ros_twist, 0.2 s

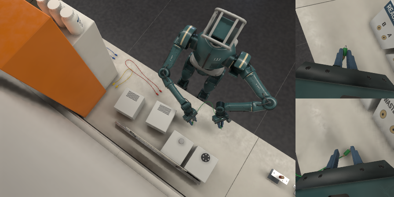R 498 157 51, 16 55 -82, 96 -28 0, 36. L 429 345 115, 34 45 -82, 80 -60 0, 13. Base. Camera 903 71 1711, -22 -20 -96, -54 84 -5

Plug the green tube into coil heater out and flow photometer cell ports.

right_twist: {linear: {x: 0.025, y: 0.032, z: 0.001}, angular: {x: 0.00, y: 0.00, z: -1.01}}
right_gripper: {position: 0.036}
left_twist: {linear: {x: 0.000, y: 0.000, z: 0.000}, angular: {x: 0.00, y: 0.00, z: 0.00}}
left_gripper: {position: 0.000}
cmd_vel: {linear: {x: 0.000, y: 0.000}, angular: {z: 0.00}}
